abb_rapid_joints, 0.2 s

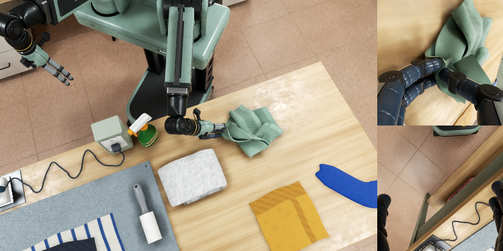R joints 0 113 3 0 -113 -90, 440 -170 1136, 0 0 -100, 0 100 0, 126, tips 0 -75 146, 12 74 147, -12 74 147. L joints 21 74 3 -43 -89 -69, 327 453 926, -42 57 -71, -40 58 71, 0, tips 0 6 142, 12 -7 144, -12 -9 145. Torso joints 707. Camera 700 507 2008, -30 -16 -94, -41 91 -2
T_ROB_R: MoveAbsJ [0.0,112.8,3.5,0.0,-112.8,-90.0], vmax, fine, tool0;
T_ROB_R: g_MoveTo 126.1;
T_ROB_R: Set_thumb [0.0,-74.9,145.6];
T_ROB_R: Set_index [11.5,73.6,146.7];
T_ROB_R: Set_middle [-11.5,73.6,146.7];
T_ROB_L: MoveAbsJ [20.7,73.9,3.2,-42.9,-89.5,-68.7], vmax, fine, tool0;
T_ROB_L: g_MoveTo 0.0;
T_ROB_L: Set_thumb [0.0,6.1,141.6];
T_ROB_L: Set_index [11.5,-6.7,144.5];
T_ROB_L: Set_middle [-11.5,-9.4,145.3];
Set_torso [706.8];

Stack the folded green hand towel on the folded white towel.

T_ROB_L: MoveAbsJ [20.2,73.6,3.7,-42.7,-89.6,-68.1], vmax, fine, tool0;
T_ROB_L: Set_thumb [0.0,-13.0,130.3];
T_ROB_L: Set_index [11.5,9.4,136.4];
T_ROB_L: Set_middle [-11.5,9.1,136.2];
